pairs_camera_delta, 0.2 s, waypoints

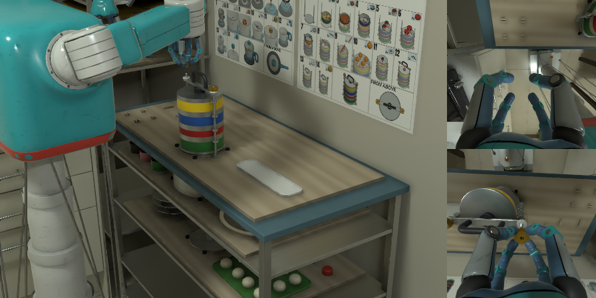R -110 -256 1859, 2 92 39, 19 -39 90, 21, tips 0 -17 123, 18 0 123, 0 17 122, -17 0 122. L -359 -337 1960, 2 92 40, 97 7 -22, 38, tips 0 26 123, 26 0 123, 0 -26 123, -25 0 123. Base. Camera 750, -2 -92 -39

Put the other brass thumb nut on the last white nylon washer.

R: position x=+1 y=+14 z=+6 rotation rx=-0.1 ry=-5.5 rz=-2.6 grip=-15 thumb thumb_x=+0 thumb_y=+5 thumb_z=-2 index index_x=-8 index_y=-2 index_z=-3 middle middle_x=+0 middle_y=-8 middle_z=-3 ring ring_x=+6 ring_y=-2 ring_z=-2 | L: position x=+0 y=+0 z=+0 thumb thumb_x=+0 thumb_y=-1 thumb_z=+0 index index_x=-1 index_y=+0 index_z=+0 middle middle_x=+0 middle_y=+0 middle_z=+0 ring ring_x=+0 ring_y=+0 ring_z=+0 | base forward=+0 left=+0 turn_left=+0.0
